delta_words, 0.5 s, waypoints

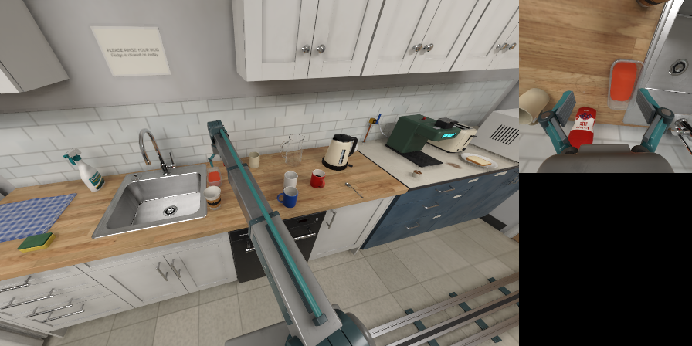R -227 592 845, 0 100 0, -91 0 -41, 96. Camera 748, 0 61 79, 100 0 0

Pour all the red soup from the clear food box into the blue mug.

R left 71 down 32 away 25 cw 6
